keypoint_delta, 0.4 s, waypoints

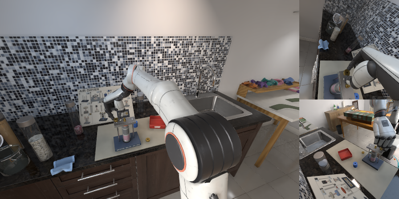R -189 416 574, 1 100 2, -94 0 33, 11, tips 22 44 176, 22 89 178, 9 64 89, -15 61 79, -31 60 73. Camera 618, 0 46 89, 100 0 0

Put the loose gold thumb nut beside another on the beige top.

R500501502490500503509500488t502517495i503483495m500499501r500501500l501499501
